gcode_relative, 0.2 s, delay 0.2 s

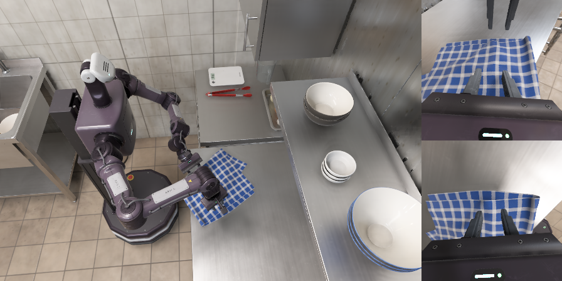R 518 -375 930, 16 6 -98, -83 -53 -17, 35. L 452 -237 928, 50 -64 -59, -85 -49 -19, 39. Camera 463 -913 2172, 3 59 -81, 100 -8 -2

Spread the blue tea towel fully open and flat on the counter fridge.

T1 G91 G1 X30.1 Y12.3 Z-2.3 A-1.5 B2.8 C0.4 S42.4
T2 G91 G1 X39.0 Y0.6 Z-1.7 A-2.0 B2.4 C1.3 S39.2
